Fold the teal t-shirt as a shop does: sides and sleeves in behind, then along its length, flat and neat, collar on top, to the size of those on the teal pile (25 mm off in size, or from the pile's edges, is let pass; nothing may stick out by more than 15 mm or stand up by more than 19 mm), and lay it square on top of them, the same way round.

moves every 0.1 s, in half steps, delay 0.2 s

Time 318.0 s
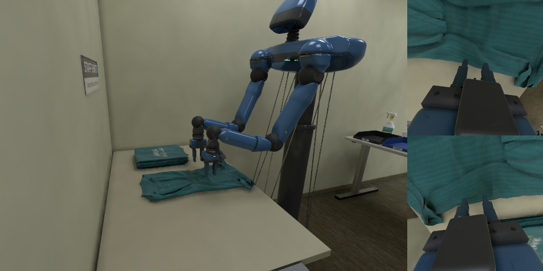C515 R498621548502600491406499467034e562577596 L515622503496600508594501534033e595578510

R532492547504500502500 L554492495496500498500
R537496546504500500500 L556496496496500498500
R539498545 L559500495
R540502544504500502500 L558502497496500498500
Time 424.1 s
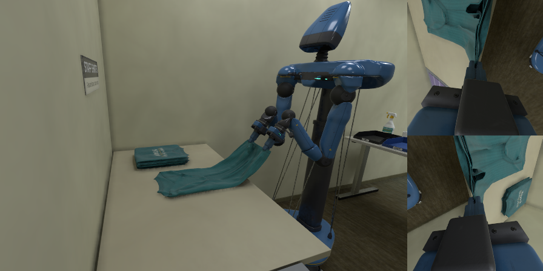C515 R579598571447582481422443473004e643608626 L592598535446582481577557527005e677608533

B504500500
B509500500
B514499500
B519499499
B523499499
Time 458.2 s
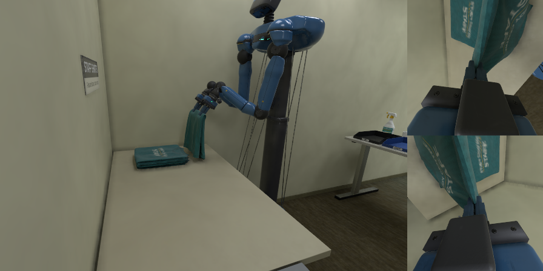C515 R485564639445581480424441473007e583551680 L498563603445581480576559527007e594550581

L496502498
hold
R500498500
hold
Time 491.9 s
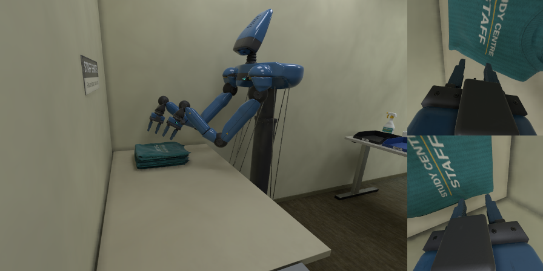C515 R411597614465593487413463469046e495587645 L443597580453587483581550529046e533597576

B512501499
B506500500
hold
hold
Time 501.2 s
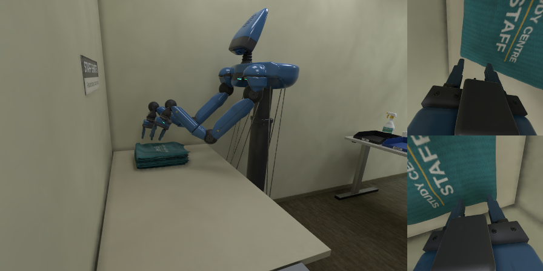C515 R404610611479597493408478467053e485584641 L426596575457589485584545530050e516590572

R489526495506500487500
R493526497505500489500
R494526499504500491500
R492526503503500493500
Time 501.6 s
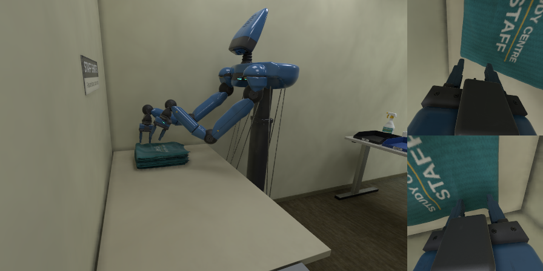C515 R401616609490599496406489466053e479577639 L426596575457589485584545530050e516590572

R491520507502500494500
R492512509500500496500
R493504512
R494500515500500500500
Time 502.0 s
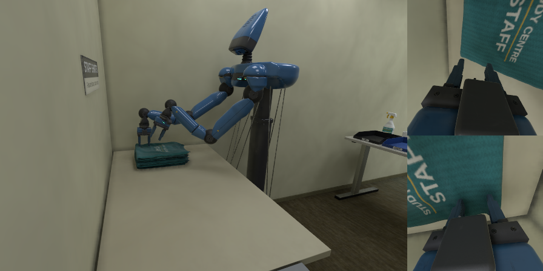C515 R399622609496600499406496466053e476572638 L426596575457589485584545530050e516590572

R492500514
R491500511
R491500511
R492500514
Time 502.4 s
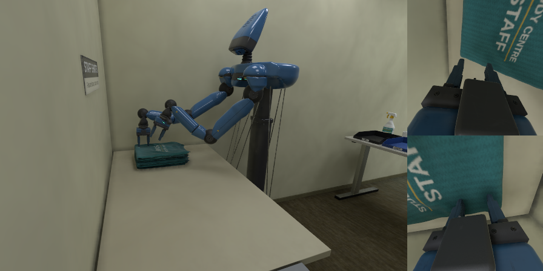C515 R397622612497600499406497466053e474570639 L426596575457589485584545530050e516590572

R494500515
R494500515
R492500514
R492500514
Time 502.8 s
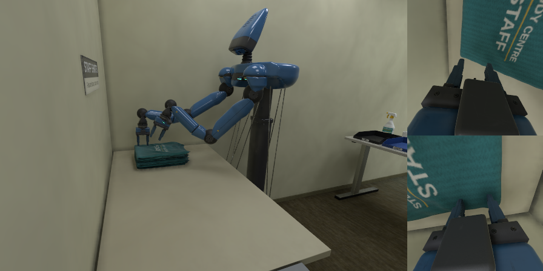C515 R395622615497600499406497466053e473569641 L426596575457589485584545530050e516590572

R493500512
R492500514
R494500515
R493498512
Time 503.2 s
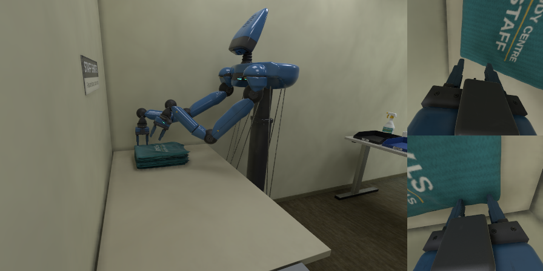C515 R393623618497600499406497466053e472568642 L426596575457589485584545530050e516590572

R493496510
R495490507499500502500
R497484503498500504500
R497470501499500508500
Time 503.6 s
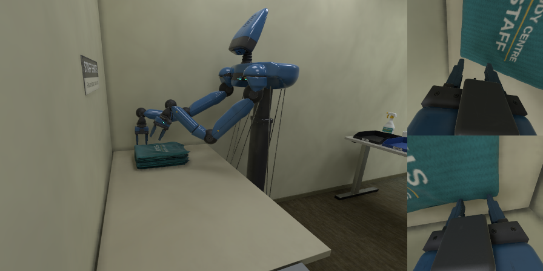C515 R392622621497600499406497466053e470567643 L426596575457589485584545530050e516590572

R501456503497500512500
R506448501494500519500
R513448499493500521500
R512468498494500513500
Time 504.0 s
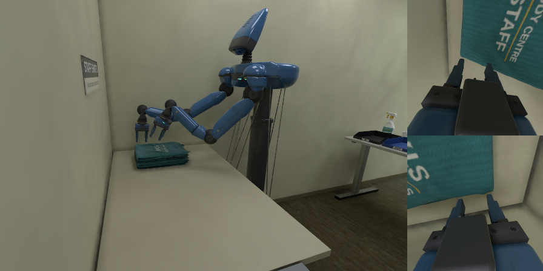C515 R391616621491600497406490466053e473570644 L426597575457589485584545530050e516590572

R503490497
hold
hold
R512492498498500504500
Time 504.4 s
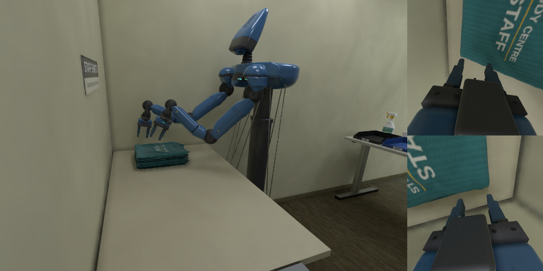C515 R393609621480598493408479467053e477577646 L427596575457589485584545530050e516590572

R524484495496500509500
R533478490497500512500
R536474487496500514503
R539474486494500515500
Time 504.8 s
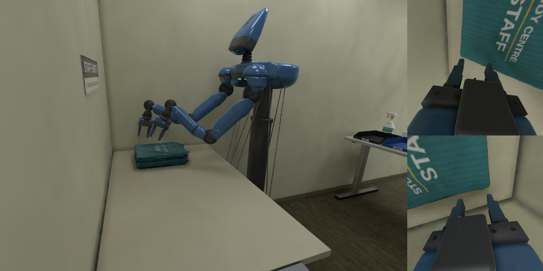C515 R395607621477597492409476467053e480580646 L426597575457589485584545530050e516590572

R541476487494500515497
R540476489495500515500
R538474488496500514500
R532476488495500511500
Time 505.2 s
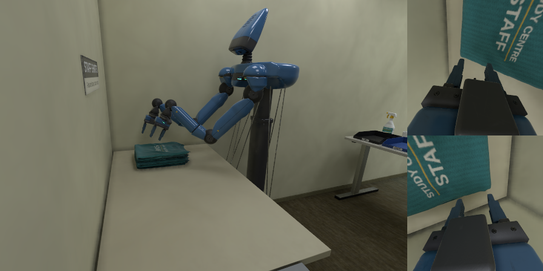C515 R404602618466593488412464468056e488589646 L426596575457589485584545530050e516590572

R524482491496500509500
R515492496
R504498500
hold
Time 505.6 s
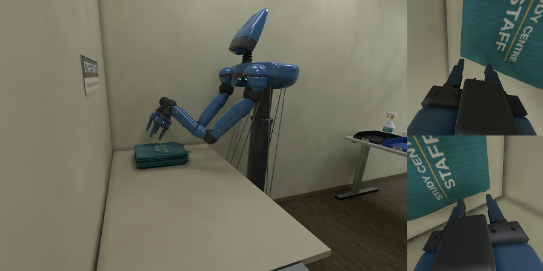C515 R411597615457589485416455470050e495594646 L427596575457589485584545530050e516590572

hold
B499500500
B491499500
B476498500
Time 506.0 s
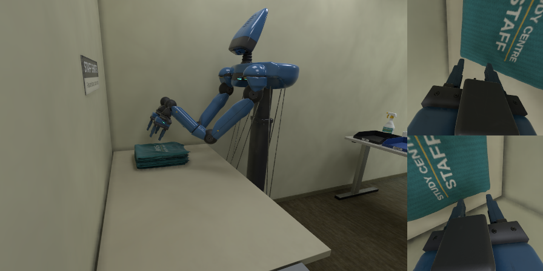C515 R411596615457589485416455470050e495594646 L426596575457589485584545530050e516590572

B462496500
B452495499
B449495499
B453495499
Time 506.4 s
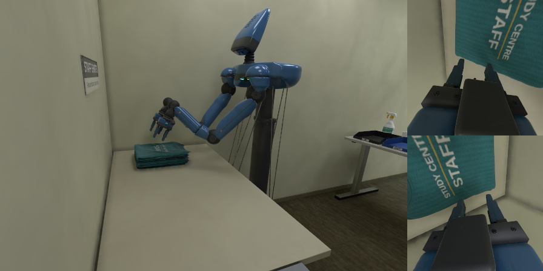C515 R419598618458590485416456470050e504594649 L434598578458589485584545530050e525590575

B464496500
B478498500
hold
hold
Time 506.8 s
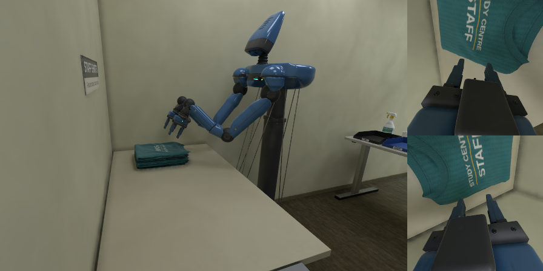C515 R441595627457589485416454470050e523594657 L456595586457589484584546530050e544590583

hold
hold
hold
hold
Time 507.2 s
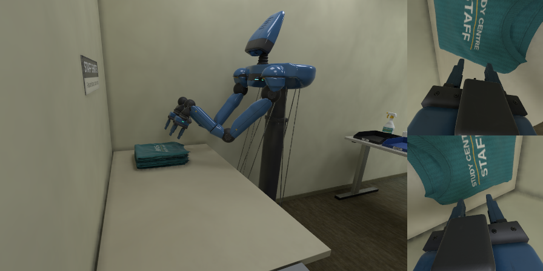C515 R441597627458589485416455470050e525594657 L455597586458589485584545530050e545590583

hold
hold
hold
hold
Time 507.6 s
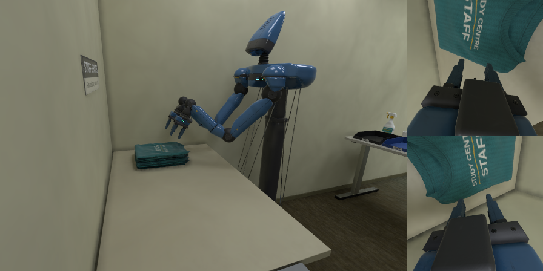C515 R442596627457589485416455470050e525594657 L457596587457589485584546530050e545590583

B498500500
B490500500
B478500500
B465500500
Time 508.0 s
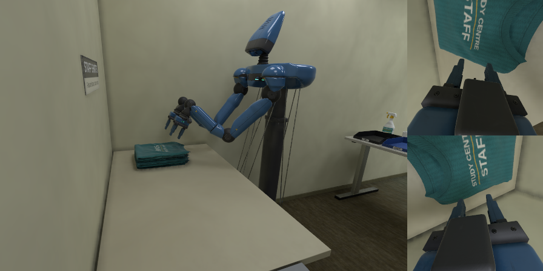C515 R441597627457589485416455470050e525594657 L456597587457589485584545530050e546590583

B455500500
B447500500
B442500500
B439500500
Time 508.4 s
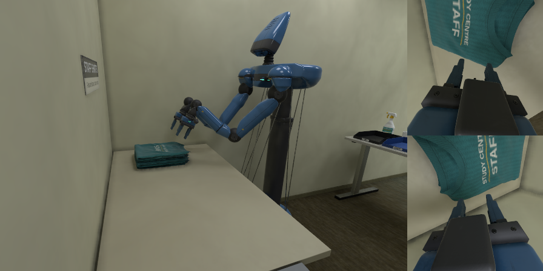C515 R455597630458589485416455470050e539594661 L470597590458589485584545530050e559590587

B440500500
B443500500
B449500500
B458501500
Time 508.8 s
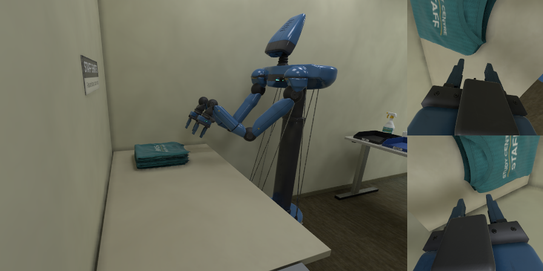C515 R481596637457589485416455470050e565594668 L496596597457589485584545530050e585590593

B469501500
B481500500
B492499500
hold
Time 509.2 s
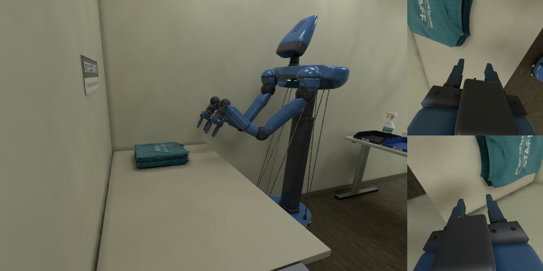C515 R501596642457589485416454470050e584594672 L516596602457589485584546530050e604590598

hold
hold
hold
hold
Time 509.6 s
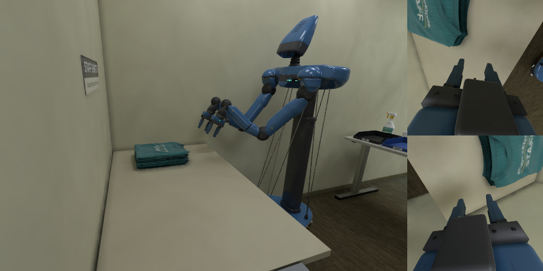C515 R501597643457589485416455470050e585594673 L516597602457589485584545530050e606590599

hold
hold
hold
hold
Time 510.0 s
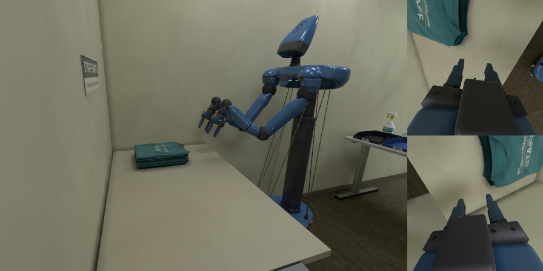C515 R502596643457589485416455470050e585594673 L517596602457589485584545530050e606590599

hold
hold
hold
hold
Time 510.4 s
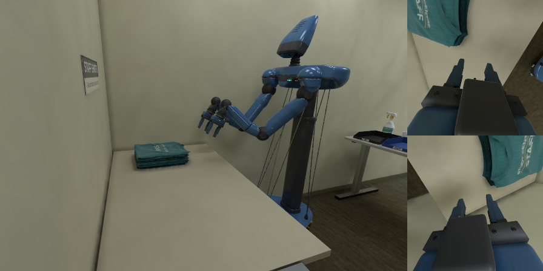C515 R502596643457589485416455470050e585594673 L517596602457589485584545530050e606590599

hold
hold
hold
hold
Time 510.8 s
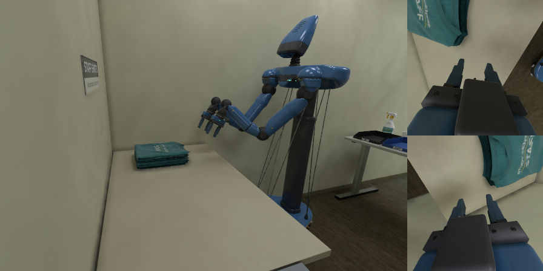C515 R502596643457589485416455470050e585594673 L516596602457589485584545530050e606590599

hold
hold
hold
hold
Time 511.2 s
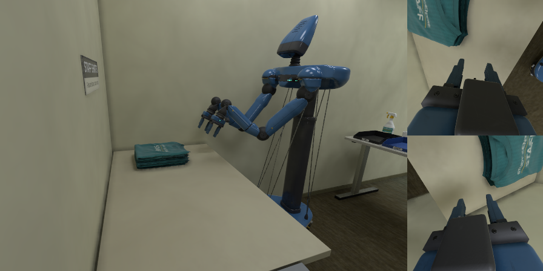C515 R502596643457589485416455470050e585594673 L517596602457589485584545530050e606590599

done
